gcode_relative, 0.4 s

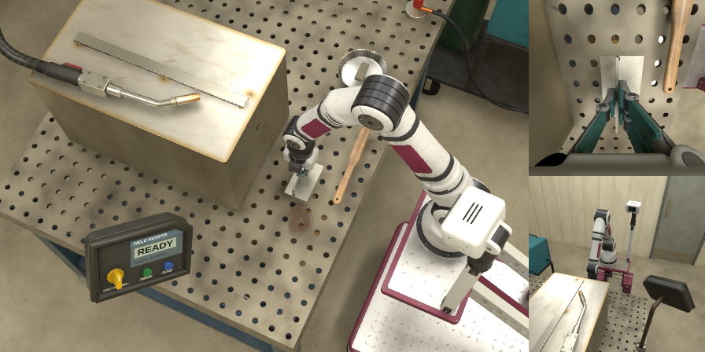R 672 -8 98, -1 0 -100, -100 0 1, 4. Camera 304 742 1976, 22 -34 -91, -90 -43 -6

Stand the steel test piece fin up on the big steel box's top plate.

G91 G1 X1.6 Y7.1 Z61.3 A-0.1 B0.1 C-7.1 S0.0
